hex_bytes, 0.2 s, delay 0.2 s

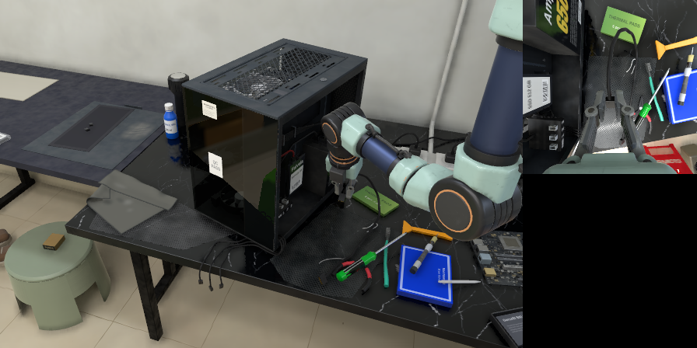R 210 640 842, 17 94 30, 86 1 -50, 15. Base. Camera 789, 1 58 82, 100 -1 0

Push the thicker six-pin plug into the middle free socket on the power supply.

9418157BA8069C6837E89800800800
